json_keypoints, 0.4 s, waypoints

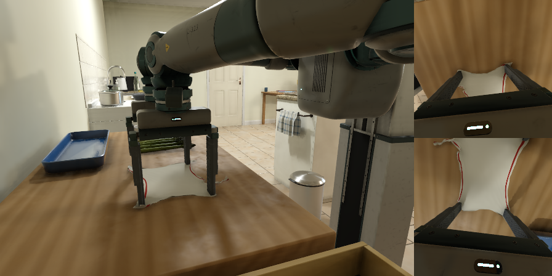R 596 111 13, 0 0 -100, 98 22 0, 127. L 553 295 13, 0 -1 -100, 98 20 0, 127. Base. Camera 539 742 235, -10 -96 -24, -99 11 -2
{"right": {"points": [596.9, 110.7, 133.3, 524.7, 95.0, 13.4, 668.2, 127.3, 13.1]}, "left": {"points": [552.9, 295.3, 133.1, 625.3, 309.1, 13.1, 480.8, 279.9, 13.1]}, "base": [0.0, 0.0, 0.000]}

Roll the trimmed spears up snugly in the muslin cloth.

{"right": {"points": [597.3, 110.5, 128.2, 525.9, 93.5, 8.0, 669.6, 127.4, 8.5]}, "left": {"points": [551.6, 302.3, 127.9, 623.7, 317.1, 7.6, 478.6, 288.1, 8.2]}}
